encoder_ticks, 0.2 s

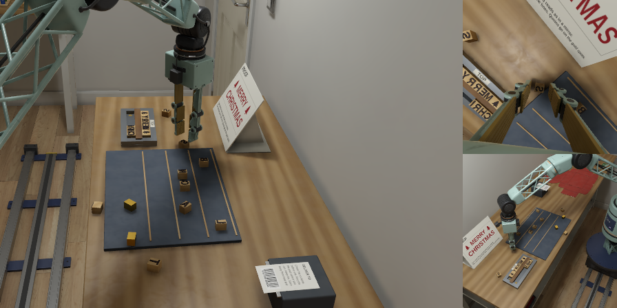R joints -5 53 66 0 61 16, 1006 90 60, 0 0 -100, -19 -98 0, 46. Torso joints 6. Base. Camera -185 -690 820, 77 40 -51, 50 -86 7
1989,2654,2796,2052,2744,2229,46,6,0,0,2048

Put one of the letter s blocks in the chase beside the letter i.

1988,2655,2797,2049,2741,2231,46,6,0,0,2048
